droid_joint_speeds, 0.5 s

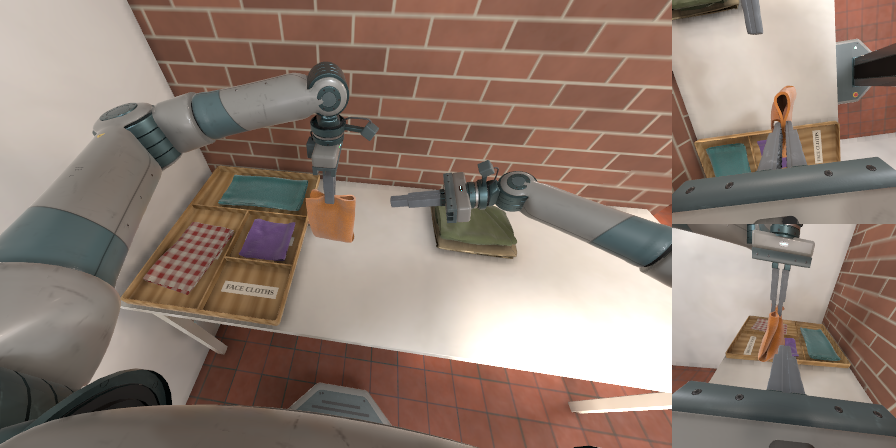R joints 66 52 -80 102 141 -38 -76, 600 -82 1127, 7 95 -31, 100 -7 0, 0. L joints 85 27 -79 104 88 -100 -13, 580 88 1141, 0 0 -100, -100 0 0, 7. Torso joints 856. Base. Head 8 50. Camera 133 10 1576, 63 9 -77, 14 -99 0

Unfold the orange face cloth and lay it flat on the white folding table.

[0.01, 0.00, -0.01, 0.00, 0.00, 0.00, 0.00, 1.00, 0.00, 0.00, 0.00, 0.00, 0.00, 0.00, 0.00, 0.96, 0.000, 0.000, 0.000, 0.000, 0.00, 0.00]
